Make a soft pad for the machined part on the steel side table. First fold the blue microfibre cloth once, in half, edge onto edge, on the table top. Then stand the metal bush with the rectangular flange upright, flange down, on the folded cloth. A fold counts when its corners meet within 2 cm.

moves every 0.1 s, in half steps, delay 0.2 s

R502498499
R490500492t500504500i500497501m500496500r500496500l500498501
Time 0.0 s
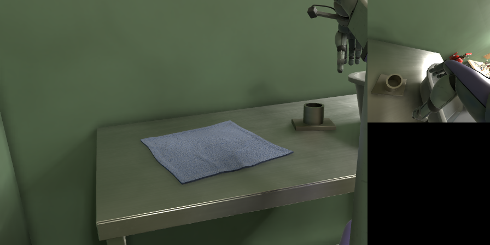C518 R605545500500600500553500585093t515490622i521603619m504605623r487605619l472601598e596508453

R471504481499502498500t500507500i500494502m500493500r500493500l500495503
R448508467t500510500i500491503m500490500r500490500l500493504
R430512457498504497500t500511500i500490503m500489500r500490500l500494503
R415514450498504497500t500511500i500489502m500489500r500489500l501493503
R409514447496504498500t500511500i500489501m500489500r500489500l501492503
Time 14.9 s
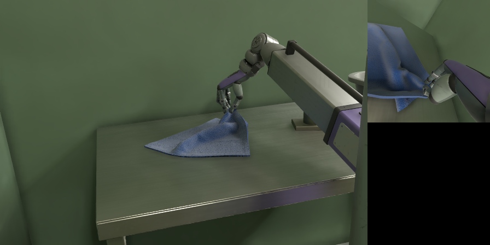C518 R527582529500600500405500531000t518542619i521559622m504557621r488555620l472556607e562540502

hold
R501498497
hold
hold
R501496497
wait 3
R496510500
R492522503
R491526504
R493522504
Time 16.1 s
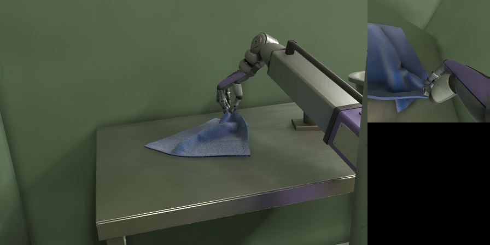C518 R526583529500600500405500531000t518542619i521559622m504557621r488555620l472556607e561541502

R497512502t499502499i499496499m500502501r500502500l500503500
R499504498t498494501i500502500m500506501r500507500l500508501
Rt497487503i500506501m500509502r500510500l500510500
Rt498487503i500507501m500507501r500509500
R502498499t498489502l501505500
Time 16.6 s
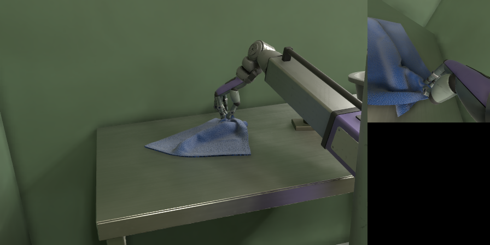C518 R524588530500600500405500531003t517541619i521559622m504559622r488557620l472559608e560545502

Rt500496501l500504500
Rt500499500l500504500
Rl499503500
hold
hold
R501474494500506500500
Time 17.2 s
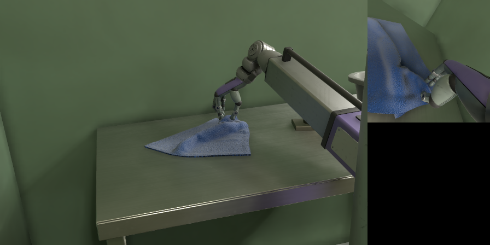C518 R524588530500600500405500531022t515529622i521566623m504566623r488566620l472571608e560545502

R503454486500512500500t500499500i500501500m500502500r500502500l500501500
R503452453500520500500t500495500i500505500m500505500r500505500l501503500
R503466420500524500500t500492500i500508500m500508500r500508500l501506499
R504476395502526499500i500507500m500507500r500507500l501506499
R504486388500526500500m500505500
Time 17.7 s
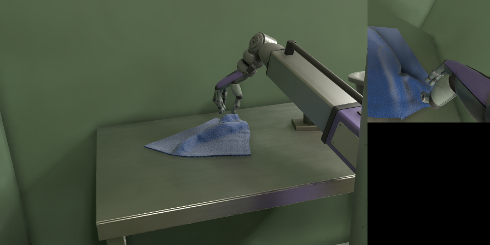C518 R525580522500600500410500543031t515525622i521570623m504570623r488571620l472573608e560539491

R503492384500526500500t500498500i500502500
R503496384500526500500
R505500385500526500500
R505504385498526501500
R503506394497524499500
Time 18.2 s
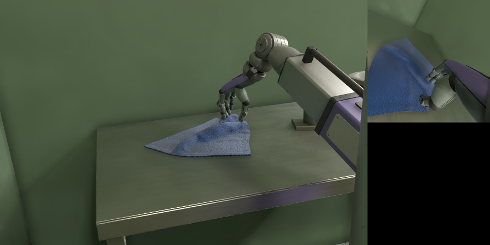C518 R526578493500600501422499563040t515520622i521575623m504575623r488575620l473577607e560540457

R503508405499522498500
R502516430499518498500
R502520456498514501500
R501514480498508501500
hold
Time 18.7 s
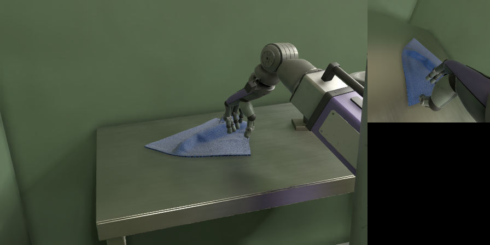C518 R526581472500600501435499576040t515520622i521575623m504575623r488575620l473577607e559543436

hold
hold
hold
R503502498
R505520497
R507538496
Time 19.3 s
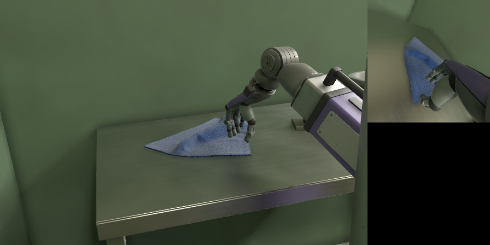C518 R526583471500600500436500577040t515520622i521575623m504575623r488575620l473577607e559545433

R505542497
R503536498
R502522499
R502512499
R502506499
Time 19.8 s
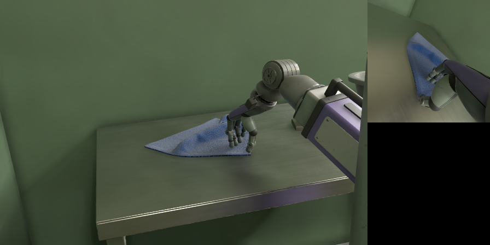C518 R527591470500600500436500577040t515520622i521575623m504575623r488575620l473577607e560552432

Rt500502500i500497500m500498500r500497500l500498500
R501504502t501503500m500499500r500495500l500495501
R499504503t501509498i500494499m500498499r500494500l500494501
R498504504t502515497i500492499m500496499l500495500
R498504504t501515497i500492499
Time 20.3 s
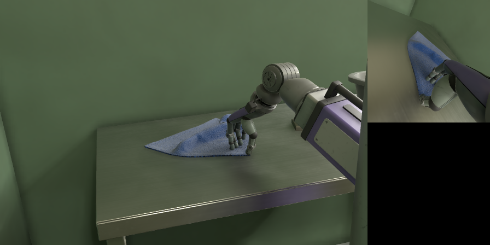C518 R527592470500600500436499577037t515522622i521573623m504574623r488572620l473574608e560553432

R498502504i500494499m500497500r500498500l500498500
R499502503t500506498i500494499m500497500r500497500l500497500
R499502503t500504499i500495499m500497500r500496500l500496500
R498504504t500503499m500497500
R498504504i500497500r500497500l500497500
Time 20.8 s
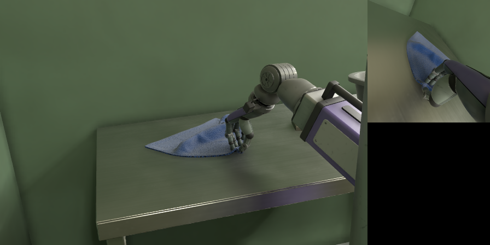C518 R526592472499600501436499577012t516538618i521563622m504568621r488566620l473568608e559553433

R498502504t500502500m500499501
R498504504t500502500i500498500m500499501r500498500l500498500
R498504504t500503500i500498500m500499501r500498500l500498500
Rt500504499i500498500m500499501r500498500l500498500
Ri500497500r500498500l500498500
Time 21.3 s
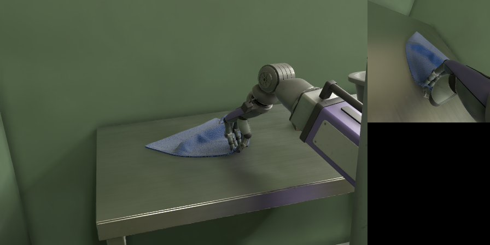C518 R525592473499600501436499577006t516540618i521559621m504562621r488562620l473564608e558553434

Rt500505499m500500501r500498500l500498500
Rt500506498i500497499m500499500l500497500
Ri500496499r500498500
Rt501507498m500499500r500498500l500498500
hold
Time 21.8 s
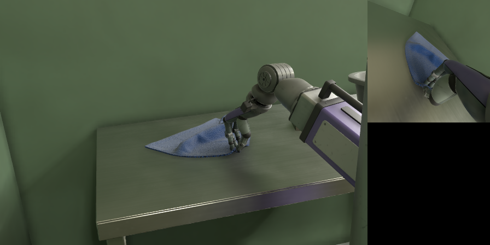C518 R525592473499600501436499577004t516540619i521559622m504561621r488559620l472561608e558553434

R500490500500496500500
R498472501499488498500i500495499m500499501r500499500l500499500
R488452503499480498500
R475432506500472500500t500507497i500493498m500498500r500498500l500498500
R460426512500466500500t500508497i499492498m500497500r500498500l500498500
R444428517500464500500l500498500
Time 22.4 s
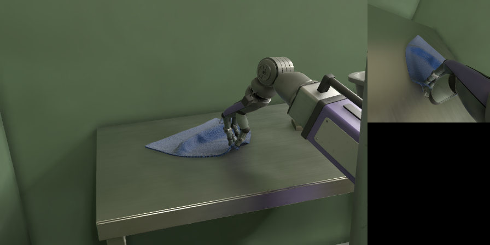C518 R524587473500600500431500572003t516541619i521559622m504560622r488557620l472559608e557548437

R432442520498464501500
R421456522498462501500t500509497i500492498r500499500l500499500
R416474525498462501500m500498499l500499500
R410490527501464502500r500499500
R429500519501472502500t500510496i500491497r500499500l500499500
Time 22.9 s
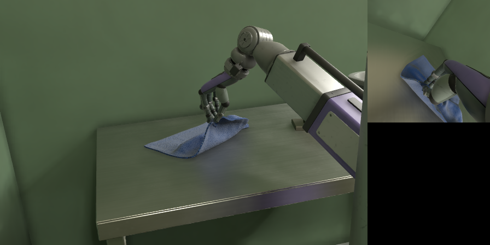C518 R508571478501600500412501547002t516541619i520559622m504557622r488555620l472557608e546533450

R465502508
R493500500499496503500
hold
hold
R503498501
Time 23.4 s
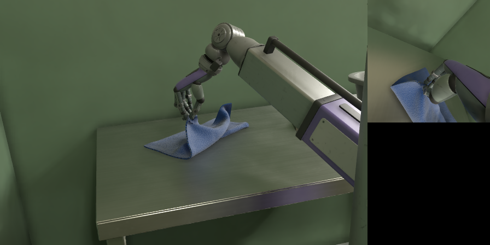C518 R494570482500600500404500528001t517542620i521559622m504557622r488554620l472556607e535532459

hold
R503498501
R503498501
hold
R503498501
hold
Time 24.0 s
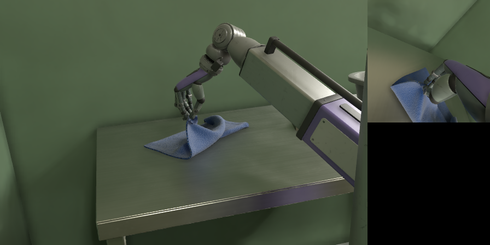C518 R494570482500600500404500528001t517542620i521559622m504557622r488554620l472556607e535532459

hold
R466508510500486500500
R434520519500470500500
R423536524500466500500
R435542521500468500500
R452538514500476500500
R469528508500482500500
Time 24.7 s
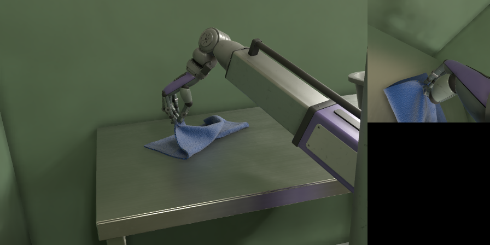C518 R484575485500600500401500513001t517542620i521559622m504557622r488554620l472556607e525534467

R487514501
R497506499
R502500499501500502500
hold
hold
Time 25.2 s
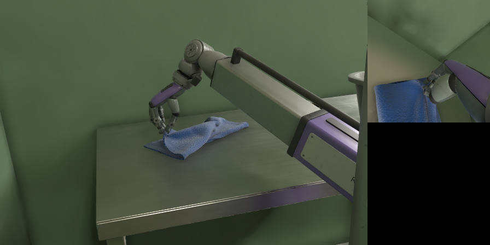C518 R476581488501600500400501499001t517542620i521559622m504557621r488554620l472556607e518540473

hold
hold
hold
R501496497
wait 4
R492496510
R483494518
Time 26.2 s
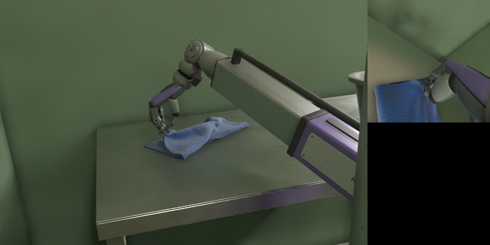C518 R476581487501600500400501499001t517542620i521559622m504557621r488554620l472556607e518540472

R483508518
R490526511
R496530505
R498524501i499491498
R500514500t499504498i499494498m500501500r500502500l500502500
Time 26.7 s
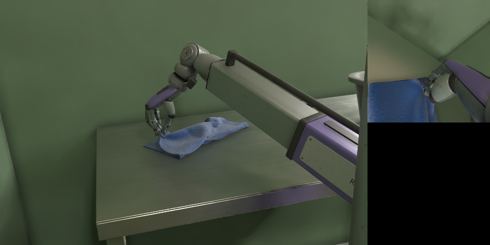C518 R473585491501600500400501499001t517542620i521559622m504557621r488554620l472556607e515543476

Rt498496501i499500500m500505501r500507500l501505500
Rt498490502i500504501m500507501r500510500l500508501
Rt498489502i500506501m500506501r500507500l500506500
Rr500505500l500505500
Rt500496500i500502500l500505500
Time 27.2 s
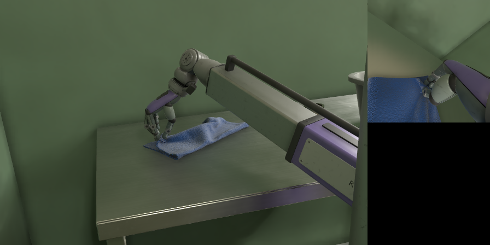C518 R472587491501600500400501499010t516536621i521561622m504562622r488561620l472562608e515545476

Rt500499500l500503500
Rm500501500r500501500l500502500
R506498498t500496500i500504500m500504500r500504500l500504500
R509498499t500493500i500507500m500508500r500508500l500507500
R509498499t500490500i500510500m500510500r500510500l500509499
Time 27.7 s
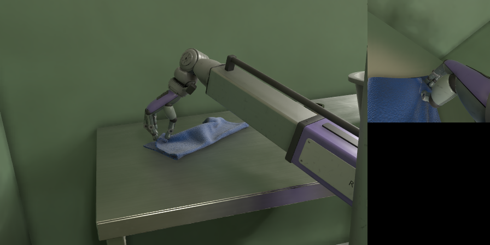C518 R473587491501600500400501499020t515530622i521565623m504565623r488566620l472567608e515545476

R509500499l500508499
R509500499
R509500499l500502500
R509498499
R508498497
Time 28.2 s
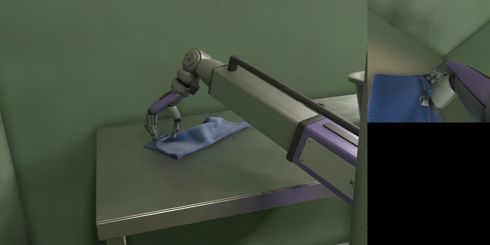C518 R475587491500600500400500499040t515520622i521575623m504575623r488575620l472578607e517545476

R493500493
R476500489
R462500489
R456498495
R454498506
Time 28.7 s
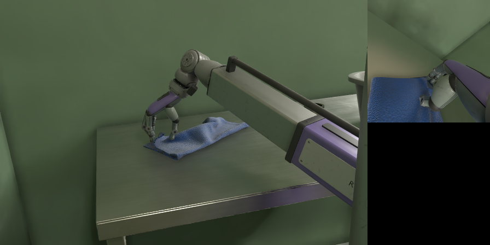C518 R472588490501600500400501499040t515520622i521575623m504575623r488575620l472577607e515545475

R456498517
R459498522
R461492520
R472470516
R485448510
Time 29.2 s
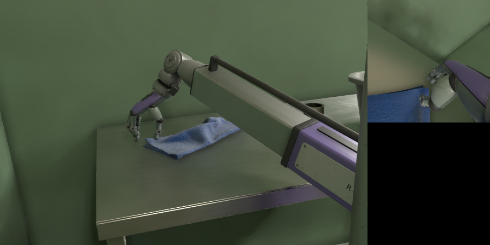C518 R459587493501600500400501499040t515520622i521575623m504575623r488576620l472577607e502544479

R493444504
R497454502
R501474502
hold
hold
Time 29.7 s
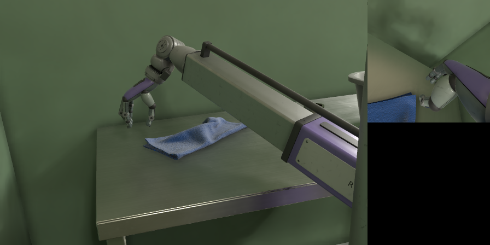C518 R456577495501600500400501499040t515520622i521575623m504575623r488576620l472577607e500535481

hold
R519496511503498501500t500496500i500504500m500504500r500504500l500504499
R540496524508496502500t500494500i500506500m500506500r500506500l500506499
R561494539512492504500
R576492551517490504500
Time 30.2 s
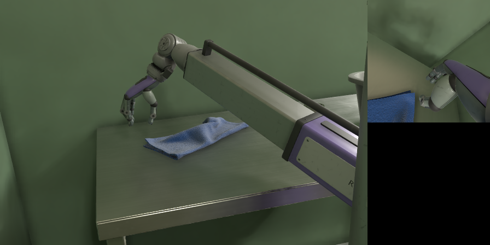C518 R459576497500600502400500498043t515518622i521577623m504577623r488577620l472579607e501535481

R586492559519490504500
R589494561519490504500
R592498562519490504500
R592502562519490504500
R592508562519488504500
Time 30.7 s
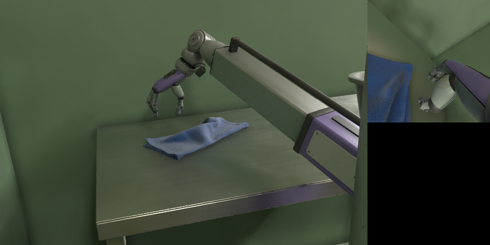C518 R479575511495599517401497490051t515514622i521581623m504581623r488581620l472583606e519535489

R591512560519488504500
R583512556519490504500
R574510548517492504500
R557508537513494501500
R541504526508496502500
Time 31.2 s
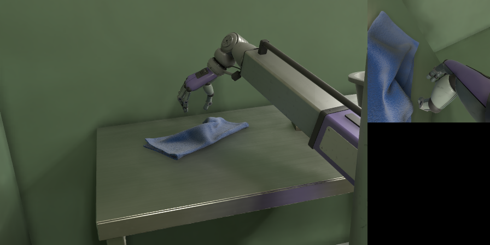C518 R502578529488593533402495478052t515514622i521581623m504581623r488581620l472583606e545539499

R519500511
hold
R502500499
hold
R502498499
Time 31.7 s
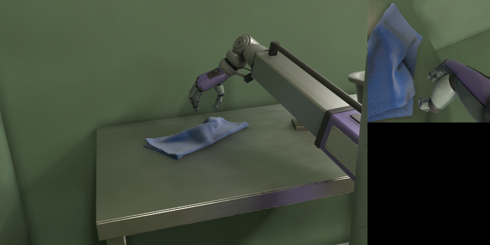C518 R508579532486592536403495476052t515514622i521581623m504581623r488581620l472583606e550541502

R501508502
R502526506
R503540508
R502540506
R502536503
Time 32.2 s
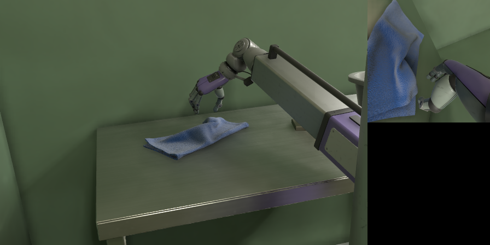C518 R508583534487592536403495476052t515514622i521581623m504581623r488581620l472583606e550543503

R502528499
R502520499
hold
hold
Rt500501500i500497500m500498500r500498500l500498500
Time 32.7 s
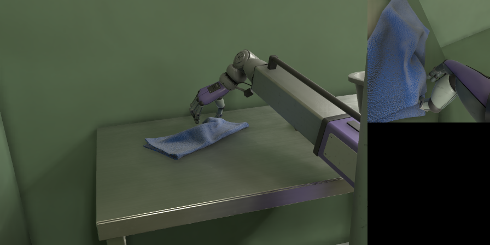C518 R508591534487592536403495476052t515514622i521581623m504581623r488581620l472583606e550551503

R501498497i500498500m500499500r500496500l500496501
Rt501505500i500496500m500498500r500494500l500494501
Rt501500500i500499500r500499500l500503499
Rt500499500m500499500r500500499l500502500
Rt500503500i500498500m500499500r500497500l500499500
Rt500499500i501500500m500499500r500501500l501500500
